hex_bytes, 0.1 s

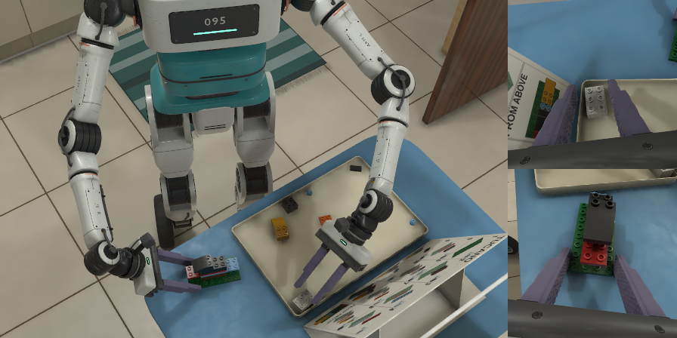R -113 1445 683, 71 68 18, 24 0 -97, 62. L 165 1399 625, -55 66 -51, -68 0 73, 44. Base. Camera 1462, 2 82 57, 100 -3 0

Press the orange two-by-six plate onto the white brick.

8008008008008008009707ED810875800800800A74800800800
